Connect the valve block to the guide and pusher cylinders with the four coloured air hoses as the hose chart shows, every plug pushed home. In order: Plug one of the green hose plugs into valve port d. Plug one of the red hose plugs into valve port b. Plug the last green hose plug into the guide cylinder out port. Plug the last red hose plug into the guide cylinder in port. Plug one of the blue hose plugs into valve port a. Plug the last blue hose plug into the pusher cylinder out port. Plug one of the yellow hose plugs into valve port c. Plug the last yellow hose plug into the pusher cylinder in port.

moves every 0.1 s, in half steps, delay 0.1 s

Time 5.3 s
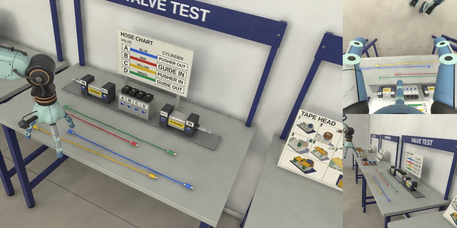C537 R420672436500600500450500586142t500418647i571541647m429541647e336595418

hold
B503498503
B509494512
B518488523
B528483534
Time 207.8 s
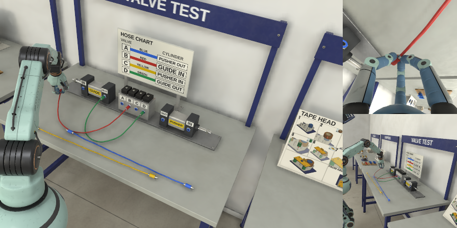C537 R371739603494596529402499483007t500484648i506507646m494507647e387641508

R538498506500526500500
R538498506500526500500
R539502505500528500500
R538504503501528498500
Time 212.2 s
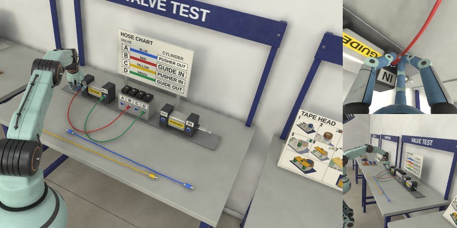C537 R393741615507596527404499529007t500484648i507506646m494507646e392657515

hold
R506502512
R508502513
hold
R506502515
hold
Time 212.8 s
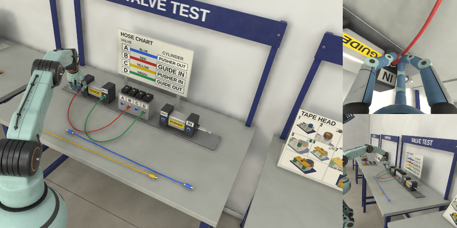C537 R393741615507596527404499529007t500484648i507507646m495507646e392658515

hold
R508502513
R507502510
R504502508
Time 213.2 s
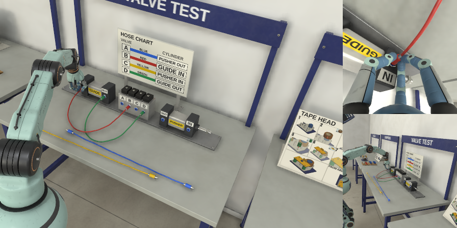C537 R393741615507596527404499529007t500484648i507507646m495507646e392658515

R504502505
R502502501
R501502498
R500502497
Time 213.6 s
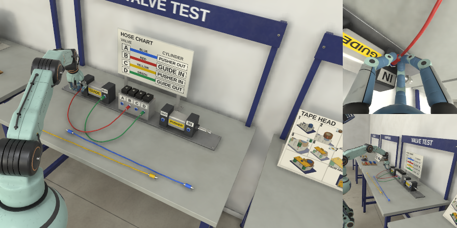C537 R393741615507596528404499529007t500484648i506506646m494507646e392655514

R498502496
R499502494
R499502494
hold
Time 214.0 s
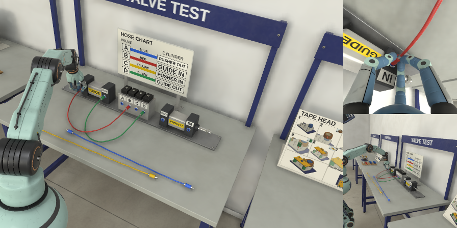C537 R393741615508596529404499529007t500484648i505506646m493507647e392654514

hold
Rt500489498i503502500m497502500
Rt500491497i505503500m496503500
Rt500491497i506503500m495504500
R500500497t500486499i506503501m496503500
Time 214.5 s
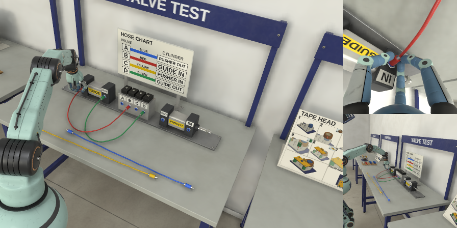C537 R393741614507596528404499529018t500475645i509508645m490509646e392654514

Rt500492502i501500501m500500501
Rt500497502i498498500m502498500
Rt500503501i497496500m502496500
Rt500504500
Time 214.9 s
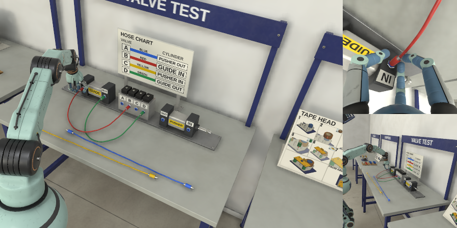C537 R393741614507596528404499529022t500469647i510508646m490508647e392654514

hold
Ri498496500m501496499
Ri497495500m502495499
Ri496494499m503494498
hold
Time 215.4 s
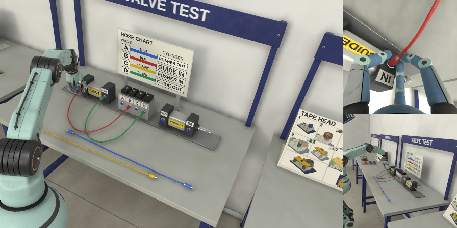C537 R392741614507596528404499528018t500471647i509505647m490506647e392654514

R500498500i496495497m503496498
R497496498
R496492495
R496486492
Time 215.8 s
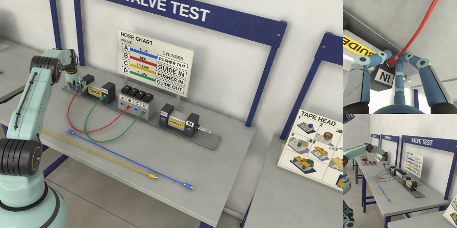C537 R392740613507596528404499529014t500471647i507503646m491504646e392653513

R494482491i503505501m498505501
R492480491i503505501m498505501
R494480495m499503501
R495486496i501501501
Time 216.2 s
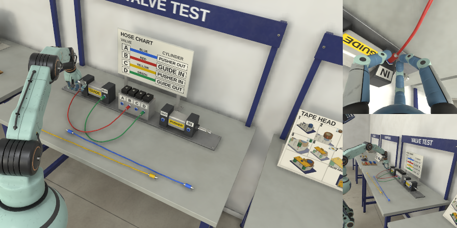C537 R391736612507596528404499529017t500471647i508505646m490507647e391649512

R498490496m500499500
R500492497
hold
hold
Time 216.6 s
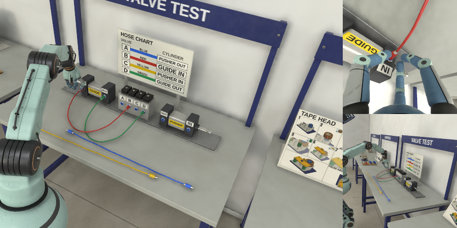C537 R390734611507596528404499529018t500471647i509505647m490506647e391647511

R500500500
hold
R498498499
R489496492500496500500
R480494483501490498500
R469488471503486500500
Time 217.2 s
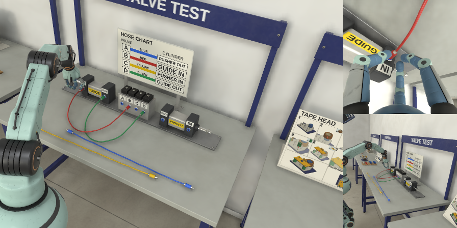C537 R389734610507596528404499526018t500471647i509505647m490506647e390644510

R462484464503480500500
R456486459501474498500
R453492457501472498500
R454496458500470500500
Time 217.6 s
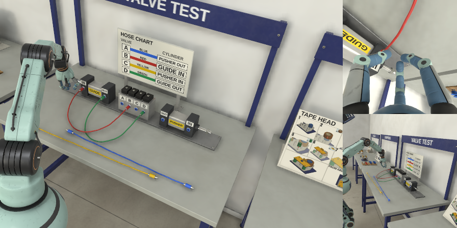C537 R380731602503595531400500510018t500471647i509505647m490506647e388634503

R457498460499470502500
R459500461499470502500
R458500463500470500500
R458500463500470500500
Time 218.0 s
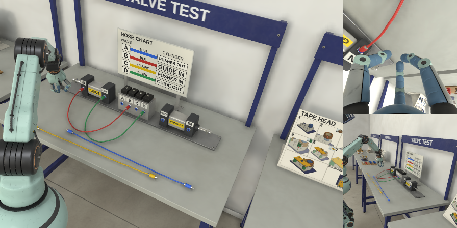C537 R371731594496595531401500490018t500471647i509505647m490506647e387629499

R461502463499470502500
R462502464497470500500
R462500464498468499500
R464500465500470500500
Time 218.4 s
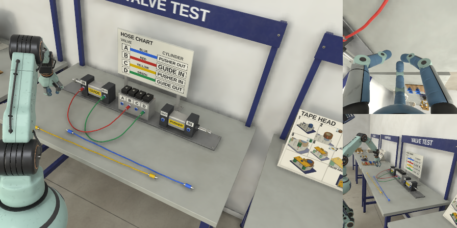C537 R361731585489595529406500465018t500471647i509505647m490506647e385623495

R465502466499470502500
R467504470499470502500
R466506472500470500500
R468506473500470500500
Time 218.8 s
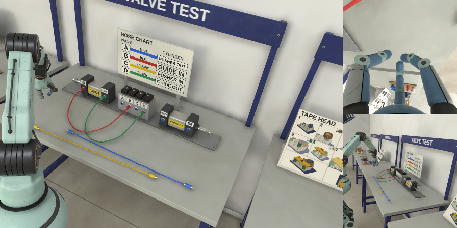C537 R353731577482595526417500444018t500471647i509505647m490506647e383621492

R470504473498470499500
R472504474497468500500
R472506477499468502500
R476508479500470500500
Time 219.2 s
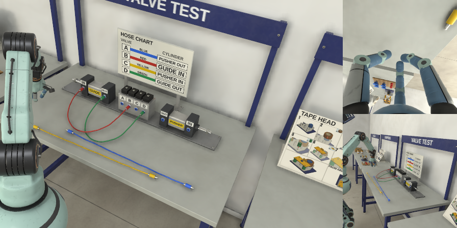C537 R347732571477595520433500426018t500471647i509505647m490506647e382621492

R479508482498472499500
R480508483498470499500
R482508484499470502500
R485508486499474502500
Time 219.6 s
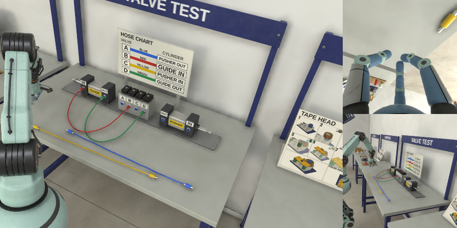C537 R342734567474595514451500413018t500471647i509505647m490506647e380622492

R490508490500480500500
R495506494500484500500
R496504495498488499500
hold
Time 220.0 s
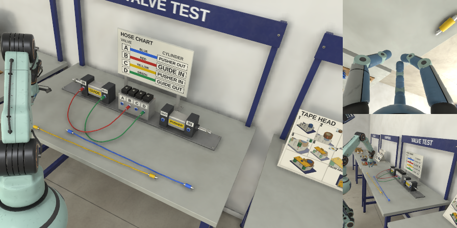C537 R340736565472595510465499406018t500471647i509505647m490506647e380623493

R500500500500498500500
hold
R500500500
hold
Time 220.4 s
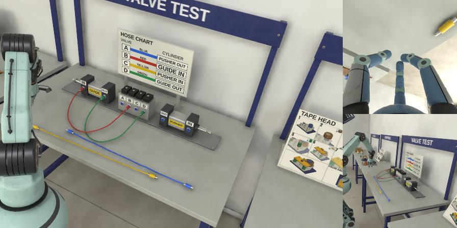C537 R340736564472596509466499406018t500471647i509505647m490506647e380623493

B500498500
B500494500
B500489500
B500485500
B500481500
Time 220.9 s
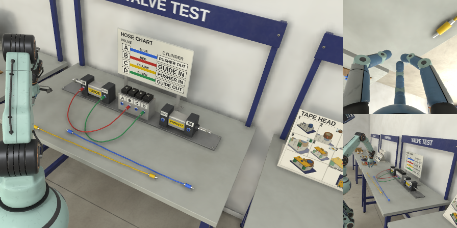C537 R343736563472596509466499406018t500471647i509505647m490506647e384623491

B500477499
B500474499
B500471500
B500468500
